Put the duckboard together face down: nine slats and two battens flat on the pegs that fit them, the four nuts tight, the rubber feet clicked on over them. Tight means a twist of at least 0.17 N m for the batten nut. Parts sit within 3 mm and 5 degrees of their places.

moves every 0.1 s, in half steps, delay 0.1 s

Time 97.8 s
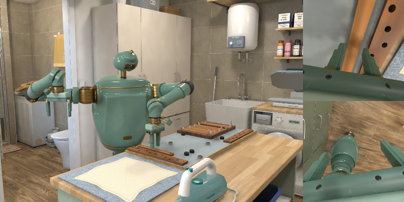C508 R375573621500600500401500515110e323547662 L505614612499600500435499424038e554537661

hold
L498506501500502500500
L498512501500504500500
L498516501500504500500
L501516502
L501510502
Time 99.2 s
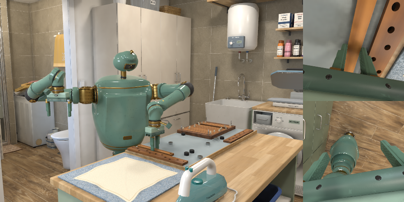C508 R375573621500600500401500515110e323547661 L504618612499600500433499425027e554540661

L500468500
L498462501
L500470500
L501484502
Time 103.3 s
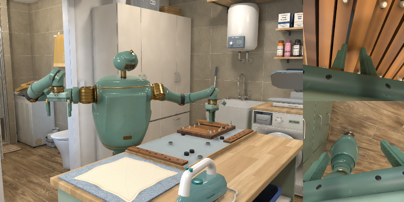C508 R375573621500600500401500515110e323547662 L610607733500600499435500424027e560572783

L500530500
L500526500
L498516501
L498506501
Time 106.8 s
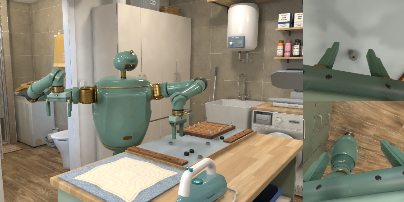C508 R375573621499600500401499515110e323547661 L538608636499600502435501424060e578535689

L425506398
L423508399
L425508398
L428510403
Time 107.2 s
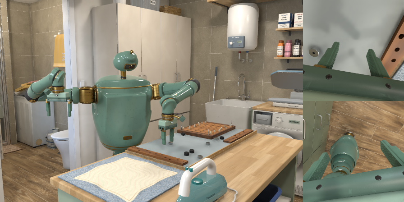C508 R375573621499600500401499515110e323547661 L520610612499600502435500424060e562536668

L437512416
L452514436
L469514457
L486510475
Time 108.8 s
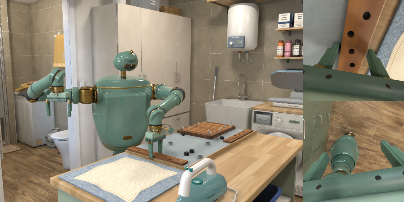C508 R375573621500600500401500515110e323547661 L505619591499600501435500424060e540547653

L500500500500500500460
L500498500500500500460
L500498500500500500490
L500496500498500501490
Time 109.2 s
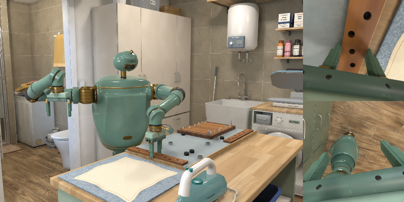C508 R375573621500600500401500515110e323547661 L505619591499600501435500424050e540547653

L501486502498500501490
L501472502
L501462502
L498462501
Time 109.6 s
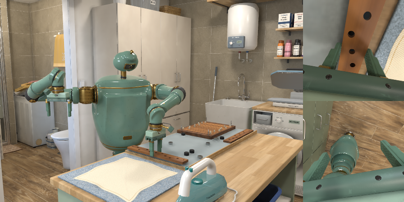C508 R375573621500600500401500515110e323547661 L505618591498600500435499424050e541546653

L500476500
hold
hold
L516492518500506500500
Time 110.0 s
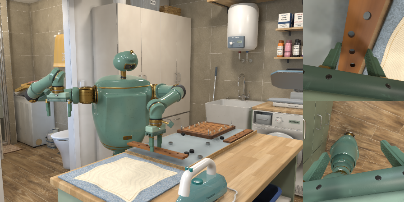C508 R375573621500600500401500515110e323547661 L505612591498600500435499424050e541543654

L536482539499514498500
L563478564500524500500
L581478581502532499500
L591482592502536499500
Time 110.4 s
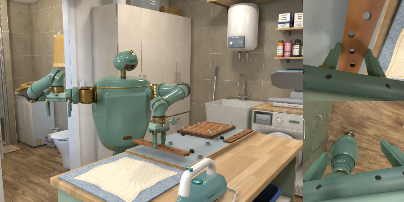C508 R375573621500600500401500515110e323547662 L510610596499600499430499429050e551540659

L594482594502536499500
L594484595502538499500
L594486595502538499500
L594486595502538499500
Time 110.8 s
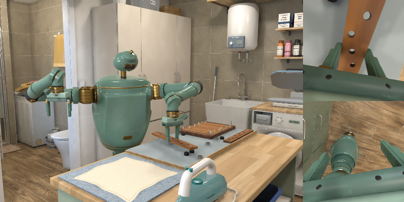C508 R375573621500600500401500515110e323547662 L531606617499600499412499452050e572539678

L594488595502536499500
L594488595502536499500
L594490595504538499500
L594490595504538499500
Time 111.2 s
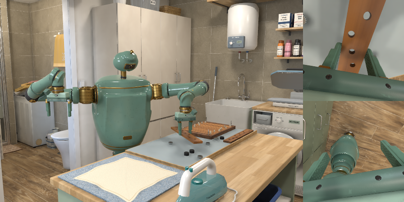C508 R375573621500600500401500515110e323547662 L548603635499600498403499475050e585541702

L594490595502536499500
L594490595500536500500
L595492597502538499500
L594494595501538497500
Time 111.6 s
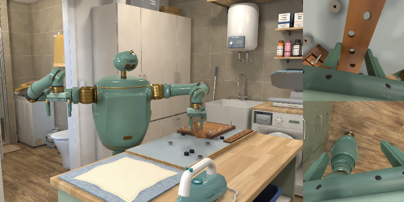C508 R375573621500600500401500515110e323547662 L568601655499600499400499502050e589546728

L594494595501536497500
L594494595502536499500
L594496595502538499500
L594500595501538497500e471522573
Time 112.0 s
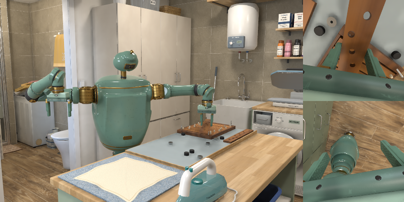C508 R375573621500600500401500515110e323547662 L590600677500600499405500532050e586551750

L594502595501536497500e471526558
L585504586500532500500
L572506573500528500500
L552512555501520497500
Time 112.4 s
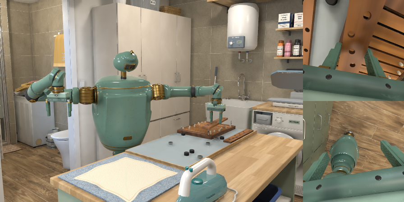C508 R375573621499600500401500515110e323547662 L609600696500600499417500556050e580555763

L532514534501512497500
L516508516
L506502504500502500500
hold
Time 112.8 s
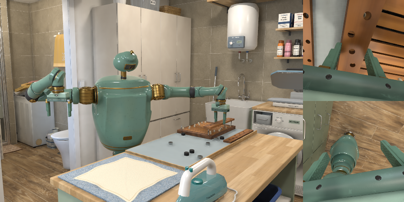C508 R375573621499600500401500515110e323547662 L617603704500600499423501564050e578556766

hold
L498508501
L499518503502502499500
L501524502
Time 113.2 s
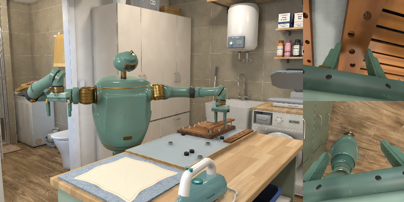C508 R375573621499600500401500515110e323547662 L617604704500600500424501565050e578556766

Re498500501 L500524500e498510501
L500522500
L500522500
L498524501
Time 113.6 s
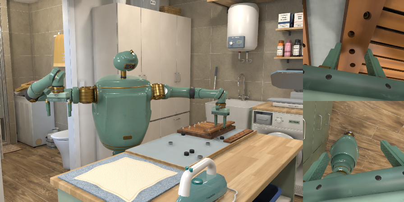C508 R375573621500600500401500515110e323547662 L617609704501600500424500565050e578558766

L500520500
L498512501
hold
L500500500
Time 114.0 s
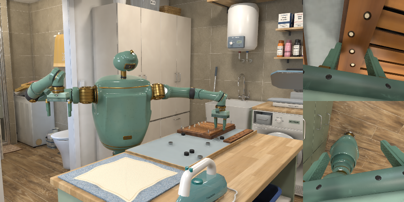C508 R375573621500600500401500515110e323547662 L617613704500600500424500565050e578558766

hold
hold
L500500500500500500514
L500500500500500500508
L500496500
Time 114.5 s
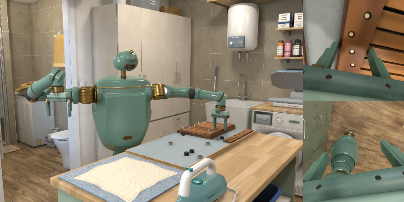C508 R375573621500600500401500515110e323547662 L617613704501600500424500565064e578558766

L502480499
L510464492500500500496
L538464467
L565476443500498500500
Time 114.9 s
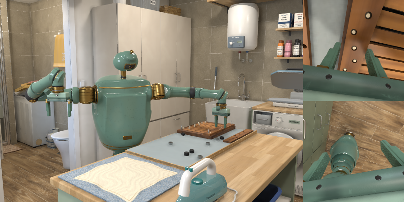C508 R375573621500600500401500515110e323547662 L619608703501600500424501565054e579557765

L581494427
L583508426
L575520433
L560526447
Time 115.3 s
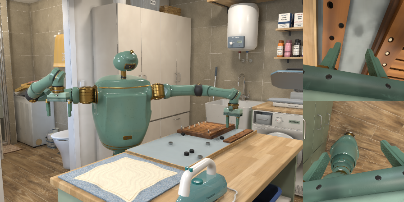C508 R375573621500600500401500515110e323547662 L634608690499600500424499565054e587550746

L539526466
L522524482
L511514494
L504504499
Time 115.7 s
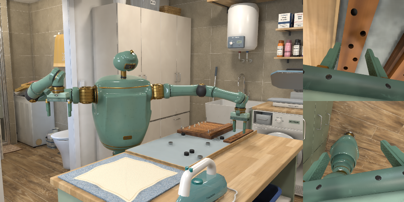C508 R375573621500600500401500515110e323547662 L643614682500600500424500565054e589549730

hold
hold
L500506500498500501500
L500512500
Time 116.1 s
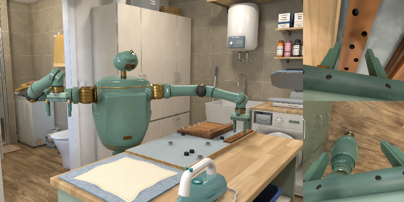C508 R375573621500600500401500515110e323547662 L643614682500600500424500565054e589549730

L500516500
L500514500
L500514500
L501514502e501496496
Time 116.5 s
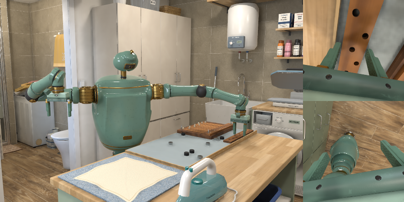C508 R375573621500600500401500515110e323547662 L643617682500600499424500565054e589550729

L501510502
hold
L498500501
L498500501500500500460
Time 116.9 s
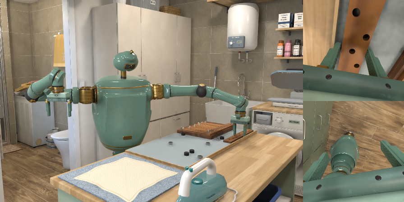C508 R375573621500600500401500515110e323547661 L643619682500600499424500565054e589549729

L500500500500500500460
L500498500500500500460
L500498500500500500490
L500496500500500500490
L500482500500500500490
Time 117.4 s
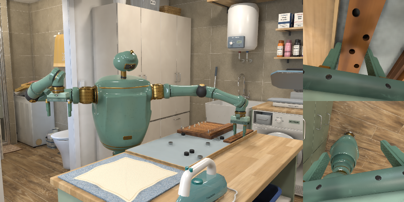C508 R375573621499600500401500515110e323547661 L643619682500600499424500565050e589549729

L498464501
L498442501
L500428500
L501432502
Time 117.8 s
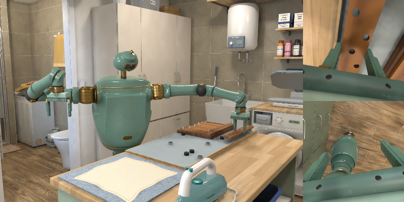C508 R375573621499600500401500515110e323547661 L643610682500600499424501565050e589548730

L499448503
L498472501
L500490500
hold
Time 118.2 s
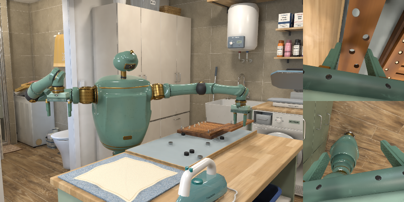C508 R375573621499600500401500515110e323547661 L643601682500600499424500565050e589545731

hold
B500500501
B501497510
B504492527
B506487545
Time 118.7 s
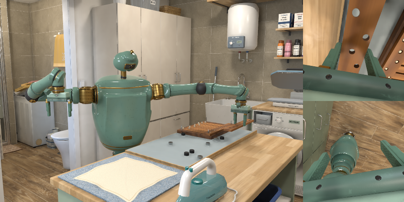C508 R376572620499600500401500514110e323547660 L643601684500600499423500564050e589545732

B507484556
B508482559
B507484554
B506488542
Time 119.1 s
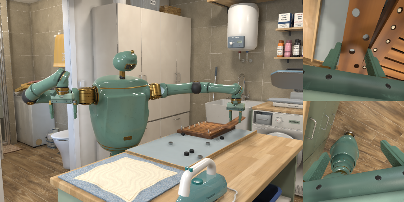C508 R387573605500600500400500499110e329547637 L642601708500600499414500552050e581545748

B503493524
hold
hold
hold
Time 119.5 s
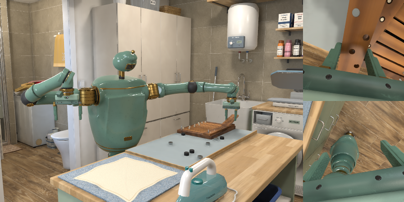C508 R394573598499600500400499491110e334547625 L640601721500600499411500545050e576545756

hold
L486490502500480500500
L469484508500456500500
L448482515500430500500
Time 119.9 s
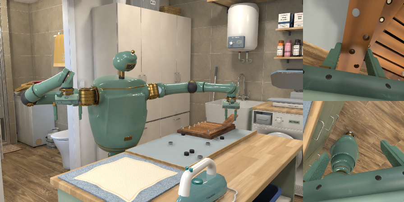C508 R394573598500600500400499491110e334547625 L639601721500600499408500540050e575545757

L432486518501410502500
L425490520499400503500
L422492519499396503500
L422494519499394503500
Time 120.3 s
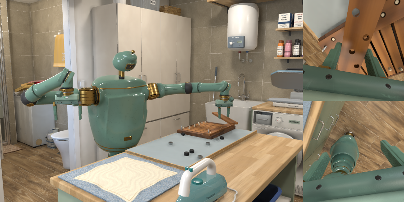C508 R394573598500600500400500491110e334547625 L626598724501600500402501479050e569549771

L424498519499394504500
L425500520499396504500e464528545
L423500521501396502500e464526543
L422502519501394502500e463518542
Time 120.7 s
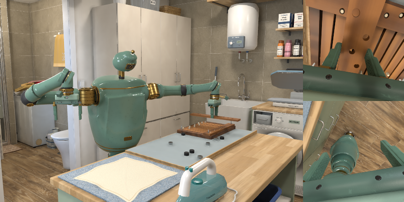C508 R394573598500600500400500491110e334547625 L612597728501600499437500422050e562555782

L422502519501394502500e462508540
L422506519501396502500e459504541
L424508519499398503500e459498541
L430512519499404503500e455494536
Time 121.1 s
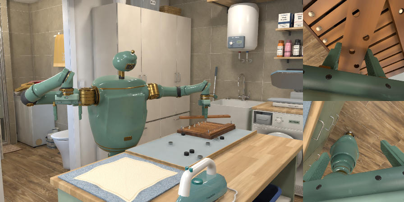C508 R394573598500600500400499491110e334547625 L596598732501600500510500400050e553558790

L440514517501418502500e463494529
L456516512501442502500
L473516507499462503500
L487512504
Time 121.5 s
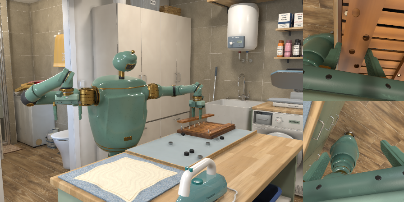C508 R394573598500600500400500491110e334547625 L582601735501600500571500429050e545557797

L496504501500494500500
hold
hold
hold
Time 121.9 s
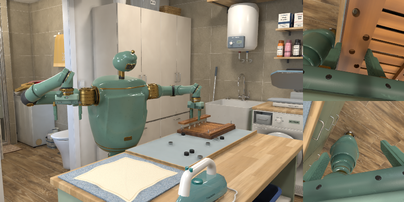C508 R394573598500600500400500491110e334547625 L580603736500600500576500435050e544557798

hold
L498500501
hold
L498498501
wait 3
L499510503
L499520503
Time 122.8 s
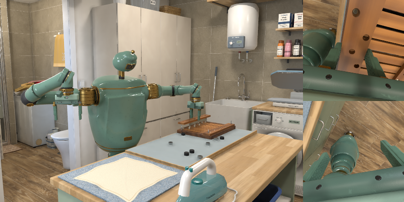C508 R394573598500600500400500491110e334547625 L580603736500600500576500435050e543557798

L500522500
L500522500e498512501
L500524500e498514501
L498524501e496512501
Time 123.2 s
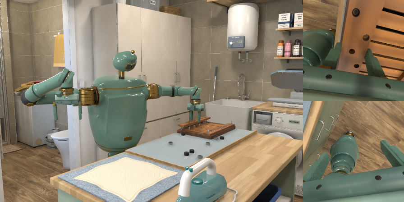C508 R394573598500600500400500491110e334547625 L580608736500600500576500435050e543558798

L498522501
L500520500
L500512500
L500504500
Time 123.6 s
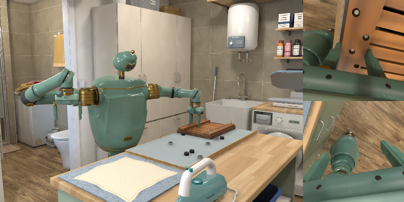C508 R394573598500600500400500491110e334547625 L580612736500600500576500435050e543560798

hold
hold
L500502500500500500514
L500502500500500500508
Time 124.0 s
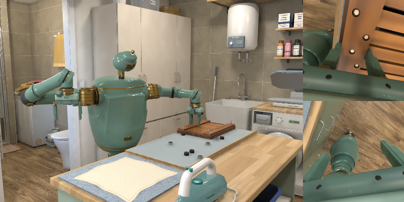C508 R394573598500600500400500491110e334547625 L580613736500600500576500435055e543560798

hold
hold
L497488497500502500500
L497468490500506500500
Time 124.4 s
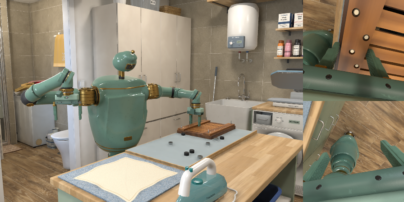C508 R394573598500600500400500491110e334547625 L580614736500600500576500435058e543560798

L488460464500516500477e528488482
L475468422500534500500e556486459
L463480392500546500500e578480437
L455488382501552502500e585474420
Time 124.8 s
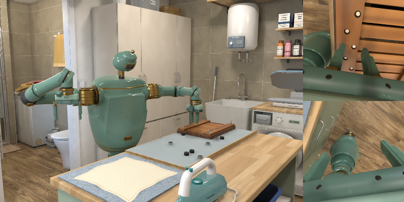C508 R394573598500600500400500491110e334547625 L576606724501600500564500423035e549558794

L451492381499552503500
L449496382498554501500
L445500383498554501500
L441502385498554501500
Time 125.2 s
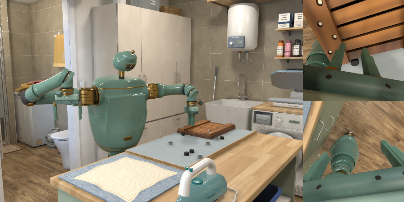C508 R394573598500600499400499491110e334547625 L566605699500600501530501404035e567551775

L437502386498554501500
L436502388498554501500e534474360
L432506390499554503500
L429508393498552501500
